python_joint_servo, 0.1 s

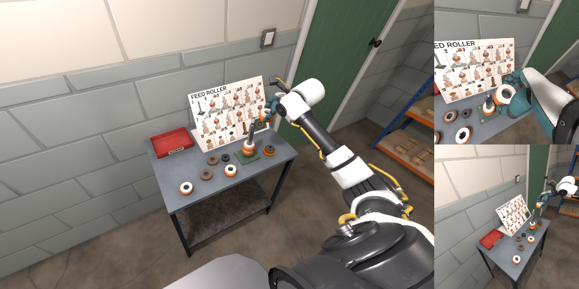R joints 13 53 99 39 -68 59, 524 -493 279, 28 31 -91, 74 -67 0, 49, tips 16 14 125, 24 77 125, 7 79 125, -10 43 56, -22 42 51. Torso joints 430. Base. Head -26 46. Camera 64 -42 753, 61 -30 -73, -45 -90 0
arm.servo_j([0.235, 0.920, 1.736, 0.684, -1.188, 1.033])
arm.gripper.move(0.049)
arm.move_thumb(0.016, 0.014, 0.125)
arm.move_index(0.024, 0.077, 0.125)
arm.move_middle(0.007, 0.079, 0.125)
arm.move_ring(-0.010, 0.043, 0.056)
arm.move_little(-0.022, 0.042, 0.051)
torso.move(0.430)
base.move(0.000, 0.000, 0.000)
head.move(-0.462, 0.811)

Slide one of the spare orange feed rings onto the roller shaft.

arm.servo_j([0.252, 0.899, 1.733, 0.668, -1.204, 1.024])
arm.gripper.move(0.034)
arm.move_thumb(0.020, 0.060, 0.108)
arm.move_index(0.022, 0.056, 0.120)
arm.move_middle(0.006, 0.055, 0.117)
arm.move_ring(-0.010, 0.042, 0.056)
